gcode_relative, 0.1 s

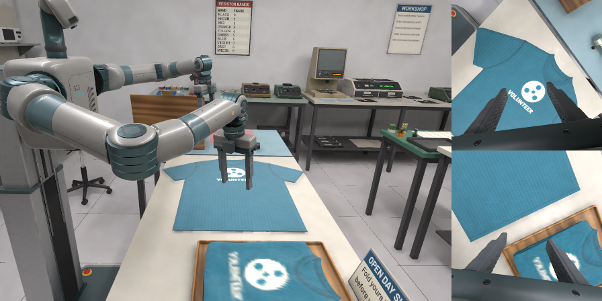R 672 -193 223, 9 7 -99, 83 -55 4, 81. L 553 410 288, 10 -1 -100, 55 84 5, 81. Base. Camera 610 -1045 651, 3 94 -35, 100 -2 3

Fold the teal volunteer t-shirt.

T1 G91 G1 X-7.6 Y2.7 Z-6.1 A-0.2 B0.3 C2.0 S76.0
T2 G91 G1 X0.4 Y4.4 Z-7.3 A0.1 B0.2 C-3.9 S76.0
